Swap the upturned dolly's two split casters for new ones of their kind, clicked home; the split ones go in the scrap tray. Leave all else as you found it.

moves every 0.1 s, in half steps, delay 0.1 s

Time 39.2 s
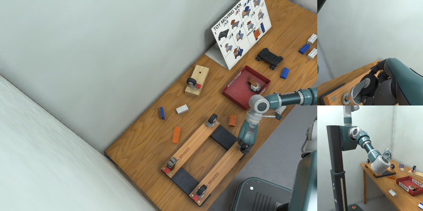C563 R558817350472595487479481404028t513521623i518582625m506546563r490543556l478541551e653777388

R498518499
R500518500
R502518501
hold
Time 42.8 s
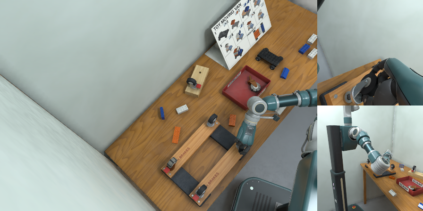C563 R556820351472595487479481404027t512523623i517585624m506546563r490543556l478541551e652778388

R500518500
R501518498
R499516497
R499514497
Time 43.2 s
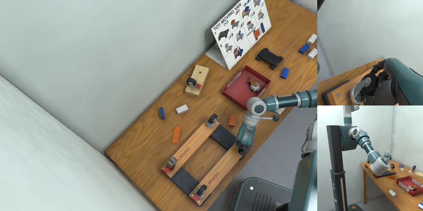C563 R556824351472595487479481404027t512523623i517585624m506546563r490543556l478541551e652779387

R499510497
R501510498
R499512497
R499510497
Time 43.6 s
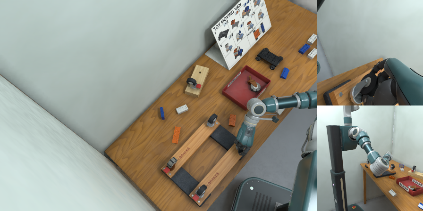C563 R557825351472595487479481404027t512523623i517585624m506546563r490543556l478541551e652780386

hold
hold
R496512498
R496514498
hold
R496514498
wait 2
R497508497
R497502497
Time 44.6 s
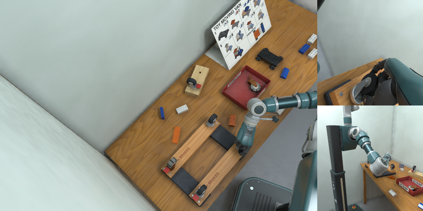C563 R557825351472595487480480404027t512523623i517584624m506546563r490543556l478541551e652780386

R496498498
R496494498
hold
Rt505537485i504449483
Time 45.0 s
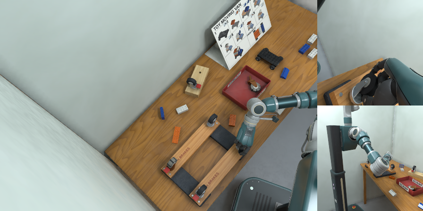C563 R557825351472595487480481404028t513522623i517584624m506546563r490543556l478541551e652780387

hold
Rt505537486i504450484
Rt503529491i502461491
R496500498t501510498i500486499
R496504498t500500499i500501500
Rt500500499i500503500
Rt500500499i500503500
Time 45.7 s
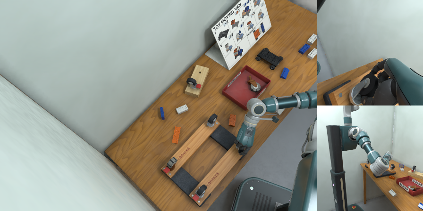C563 R557825351472595487480481404031t513519623i517584625m506546563r490543556l478541551e652780387

Rt499499500i500502500
R499498497t500494501i500505500m500499502r500499501l500499501
R501482498t501483501i499510500m500498506r500497503l501498503
R501462498t502482501i499510501m500498507r500498506l501498505
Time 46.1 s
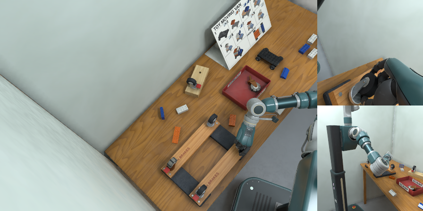C563 R556824351472595487479481404036t513516624i517589625m506545564r490542556l478541551e652779387

R501448498t502488500i499505500m500499507r500499504
R495442498501500498500t501498500i499498500m500500506r500500503
R470454493501504494500t500499500i499499500r500500502l500500502
R441472491499510487500t500499500i499499500r500500502e425524521
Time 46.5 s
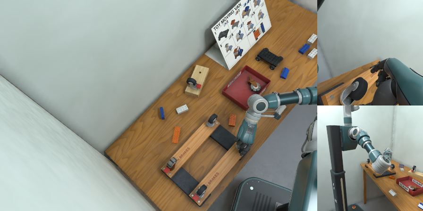C563 R555813351473595487479481404052t515502624i515595625m506543572r490540562l479539556e648776392

R414486487499514482500i500499500m500500501r500500502l500500502e392554506
R400492483498516479500r500500502l500500502e374558498
R394494483499516478500r500500502e365546492
R391494484499518478500r500500502l500500502
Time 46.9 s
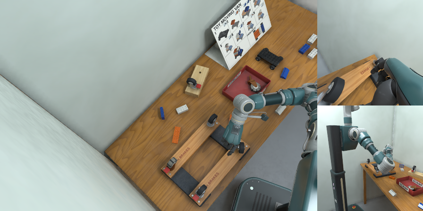C563 R537810348485598488466483407053t515501624i515593625m506543574r490540564l478539558e622787392

R389494483499518478500
R389496483498518479500
R389498483498518479500
R389502483498518479500
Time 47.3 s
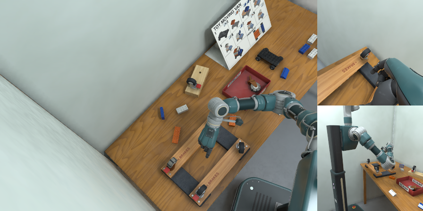C563 R513808344501599486452489413053t515501624i515593625m506543574r490540566l478539560e593790387

R391506484498518479500
R391508484499518478500
R391508484499518478500
R391510484498518479500
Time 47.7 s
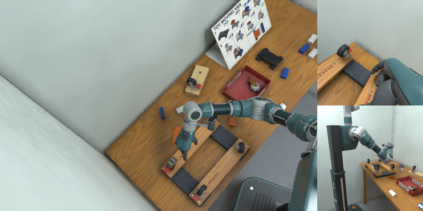C563 R490809341518597483440497420053t515501624i515593625m506543574r490540566l478539560e568784378

R399510485499516482500
R411508488500516485500
R434506490500512489500
R455506493501508494500
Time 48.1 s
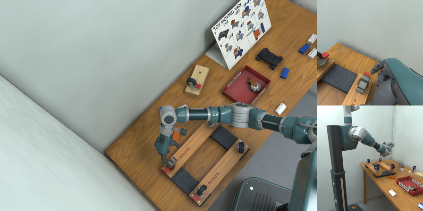C563 R469811338530593479432506427053t515501624i515593625m506543574r490540566l478539560e549773366

R477506496
R492504499499502502500
hold
hold
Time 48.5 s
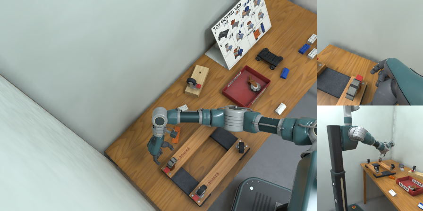C563 R465812337531592478430507429053t515501624i515593625m506543574r490540566l478539560e546770364

hold
R503500499
R507506494
R518518489
R524530485
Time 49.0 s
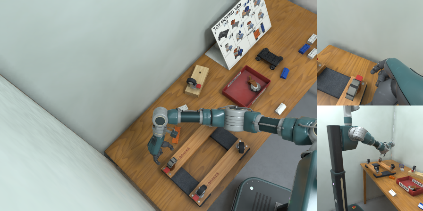C563 R466812337531593478430507429053t515501624i515593625m506543574r490540566l478539560e548772364

R526536486
R522538486
R517538486501502498500
R512534488t500506500i500494500
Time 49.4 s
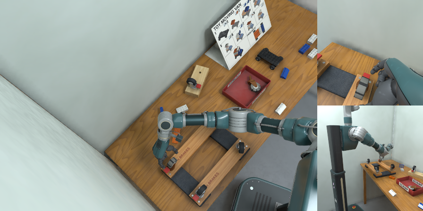C563 R471820334531593478430507429053t515501624i515593625m506543574r490540566l478539560e553779364

R509530491500500500500t500512500i500488500
R507524494t500513500i500487500
R504512495t500512500i500487500
Rt500501500i500499500
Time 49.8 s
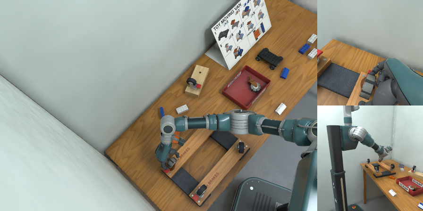C563 R472826333531592478429507430036t515512624i515582625m506543574r490540566l478539560e554781364

Rt501508500i501491500m500500499r500500499l501500499
Rt502524496i503475495m500500497r500500497l501500497
Rt504540488i505459487
Rt504541486i505457484m500500497r500500497
